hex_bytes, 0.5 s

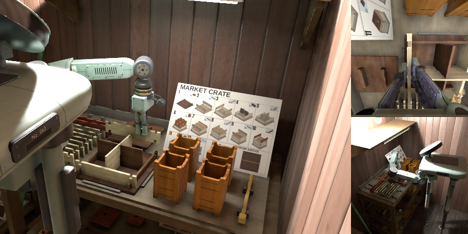R -94 525 1033, 0 100 0, -34 0 -94, 8. Base. Camera 663, 2 41 91, 100 -6 0

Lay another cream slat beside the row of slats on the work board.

5DB91F659800800800FF0800800800
